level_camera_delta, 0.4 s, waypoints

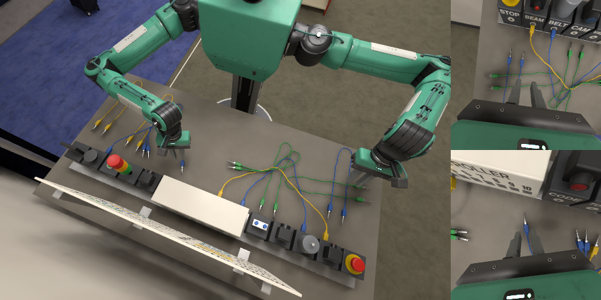R -168 736 297, 1 97 -25, -100 0 -4, 21. L 426 632 173, -10 96 -26, -93 0 37, 21. Base. Camera 819, 2 91 40, 100 -2 0

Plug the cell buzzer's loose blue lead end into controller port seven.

R500509499499501500507 L500500500 B500500500
